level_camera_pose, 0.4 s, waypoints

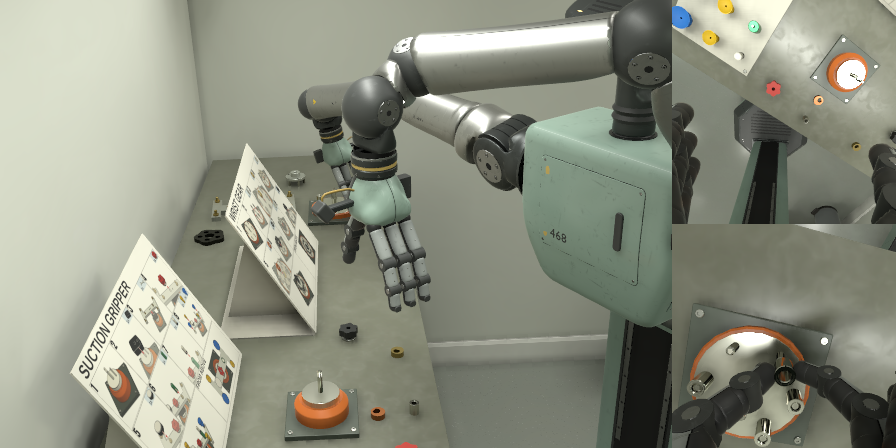R -6 753 1884, 21 98 1, 31 -6 -95, 11, tips 0 -15 144, 23 87 141, 0 14 146, -23 87 141. L 33 501 947, 0 100 0, -51 0 86, 126, tips 0 76 145, 23 -74 147, 0 -74 147, -23 -74 147. Base. Camera 826, -2 41 91, 100 5 0
R498688721521598501531494405011t500500500i500500500m500500500r500500500 L508625487500600500449500586126t500500500i500500500m500500500r500500500 B500500500

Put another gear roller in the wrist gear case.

R498688722520598501531495405000t500506498m500491496 L509625487
